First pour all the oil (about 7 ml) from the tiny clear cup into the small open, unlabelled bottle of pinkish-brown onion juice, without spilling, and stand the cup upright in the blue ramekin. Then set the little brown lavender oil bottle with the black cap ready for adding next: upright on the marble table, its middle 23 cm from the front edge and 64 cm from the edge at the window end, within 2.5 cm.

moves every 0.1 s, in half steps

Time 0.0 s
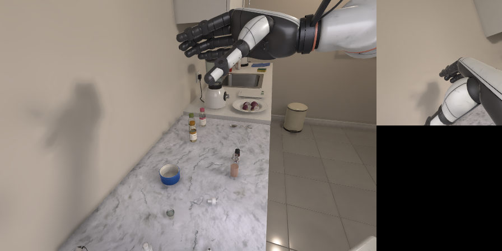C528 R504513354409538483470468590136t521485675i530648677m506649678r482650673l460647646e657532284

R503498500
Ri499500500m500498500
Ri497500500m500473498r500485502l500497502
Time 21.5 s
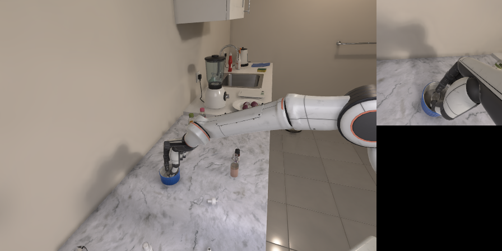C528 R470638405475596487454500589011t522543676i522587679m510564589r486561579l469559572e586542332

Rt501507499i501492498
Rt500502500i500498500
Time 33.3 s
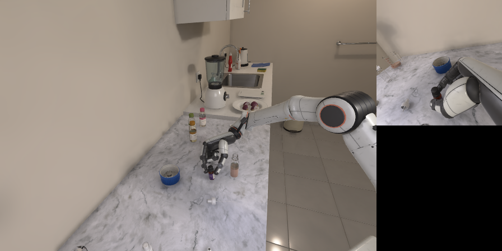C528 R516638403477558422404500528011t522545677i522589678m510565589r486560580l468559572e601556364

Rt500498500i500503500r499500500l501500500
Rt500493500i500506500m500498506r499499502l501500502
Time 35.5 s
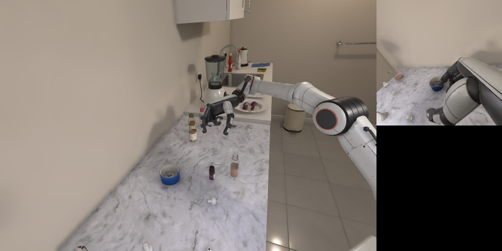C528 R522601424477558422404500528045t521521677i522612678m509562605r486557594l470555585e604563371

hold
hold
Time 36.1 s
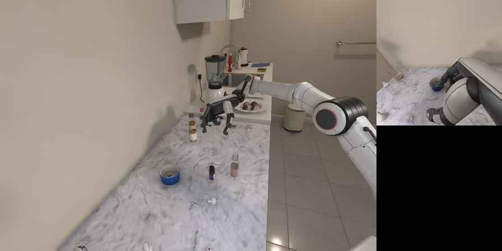C528 R522601424477558422404500528045t521521677i522612678m509562605r486557594l470555585e604563371

hold
hold
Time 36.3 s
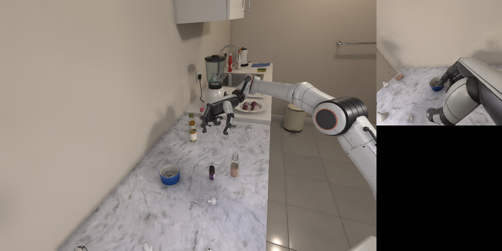C528 R522601424477558422404500528045t521521677i522612678m509562605r486557594l470555585e604563371

hold
hold
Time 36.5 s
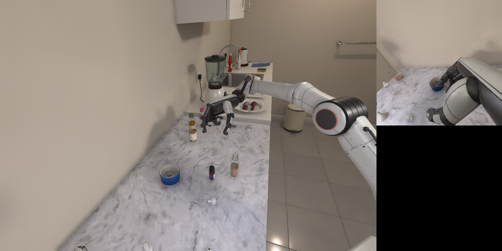C528 R522601424477558422404500528045t521521677i522612678m509562605r486557594l470555585e604563371

hold
hold
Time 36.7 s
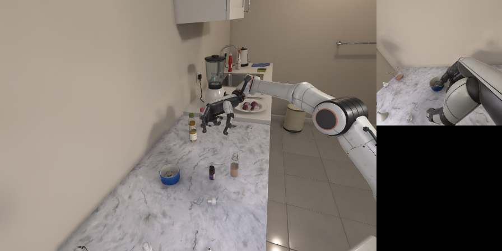C528 R522601424477558422404500528045t521521677i522612678m509562605r486557594l470555585e604563371

hold
hold
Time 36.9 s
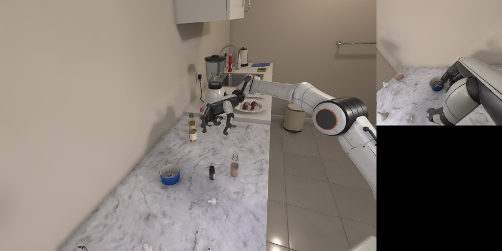C528 R522601424477558422404500528045t521521677i522612678m509562605r486557594l470555585e604563371

hold
hold
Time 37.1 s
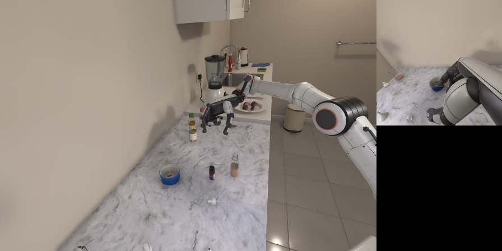C528 R522601424477558422404500528045t521521677i522612678m509562605r486557594l470555585e604563371

hold
hold
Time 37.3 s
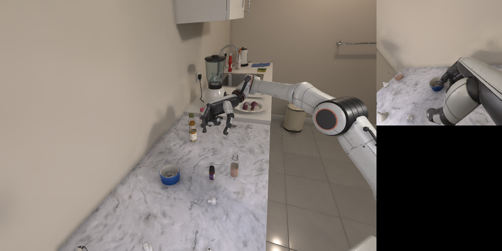C528 R522601424477558422404500528045t521521677i522612678m509562605r486557594l470555585e604563371

done
